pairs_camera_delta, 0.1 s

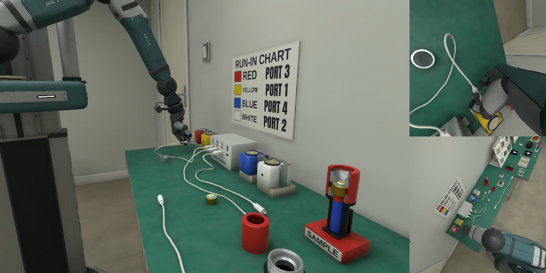R -59 26 901, 62 76 -18, -30 44 84, 2, tips 18 34 106, 19 57 108, 7 45 62. Base. Camera 1060, -1 -98 -21

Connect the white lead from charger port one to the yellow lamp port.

position x=+21 y=+1 z=+7 rotation rx=-0.8 ry=+1.9 rz=+3.3 grip=-2 thumb thumb_x=+0 thumb_y=+4 thumb_z=-2 index index_x=+1 index_y=-5 index_z=-3 middle middle_x=+0 middle_y=+0 middle_z=+0 | base forward=+0 left=+0 turn_left=+0.0
